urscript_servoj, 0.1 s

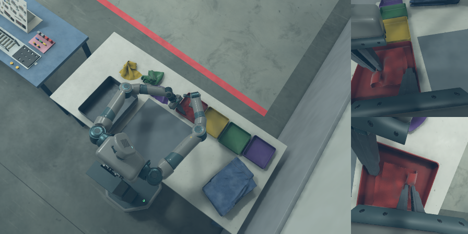R joints 89 14 -111 58 93 -65 -52, 802 -117 827, 17 0 -99, 98 12 17, 10. L joints 75 18 -92 73 107 -48 -48, 687 -81 822, 0 -65 -76, -100 1 0, 0. Torso joints 685. Base. Camera -83 -411 2976, 30 16 -94, 58 -82 5
servoj([1.5583, 0.2398, -1.9320, 1.0078, 1.6301, -1.1292, -0.9070]) # right
rq_move(235) # right
servoj([1.3098, 0.3174, -1.6093, 1.2738, 1.8702, -0.8375, -0.8378]) # left
rq_move(255) # left
set_torso([0.685])
set_base([0.000, 0.000, 0.0000])

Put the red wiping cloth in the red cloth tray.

servoj([1.5652, 0.2502, -1.9379, 1.0412, 1.6172, -1.1221, -0.8809]) # right
rq_move(223) # right
servoj([1.3075, 0.3136, -1.6126, 1.2680, 1.8690, -0.8400, -0.8388]) # left
set_base([0.000, 0.000, -0.0001])
